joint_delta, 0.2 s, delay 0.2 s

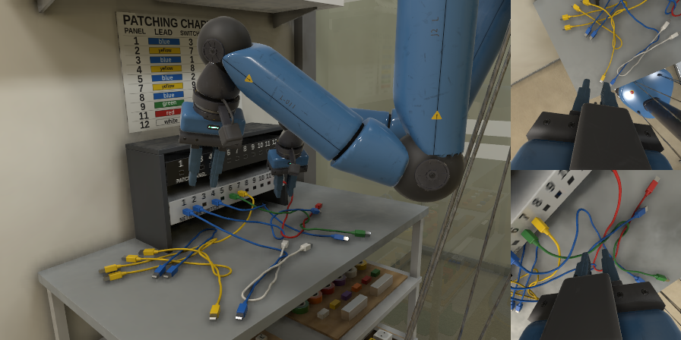R joints -28 13 84 -19 -86 59, 540 -54 116, 32 -20 -93, -52 -85 0, 24. L joints 33 -8 136 17 -111 -61, 385 340 265, 39 -8 -92, -56 -81 -17, 24. Torso joints 800. Base. Camera -139 761 437, 67 -70 -24, -73 -69 -4

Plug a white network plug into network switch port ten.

R370546400484424854500 B500500500
